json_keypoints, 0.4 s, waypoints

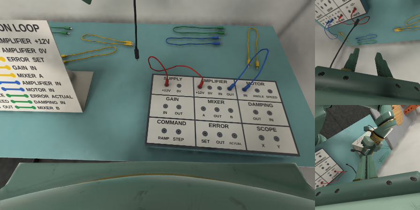R 407 35 573, -5 70 -71, 40 67 63, 2. L 464 143 356, 40 -50 -77, 67 73 -13, 40. Base. Head 0 66. Camera 179 1 499, 40 0 -91, 0 -100 0
{"right": {"points": [412.8, -49.4, 658.4, 402.1, 27.3, 566.0, 411.1, 42.2, 580.1]}, "left": {"points": [415.9, 203.2, 448.9, 484.0, 165.5, 352.7, 443.3, 121.3, 360.3]}, "base": [0.0, 0.0, 0.000], "head": [0.001, 1.154]}

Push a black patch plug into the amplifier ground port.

{"right": {"points": [412.9, -50.1, 659.0, 402.6, 27.3, 567.3, 410.8, 40.9, 580.1]}, "left": {"points": [416.0, 202.2, 448.7, 484.3, 164.3, 352.7, 443.6, 120.2, 360.1]}, "base": [-2.1, -3.1, -0.002]}
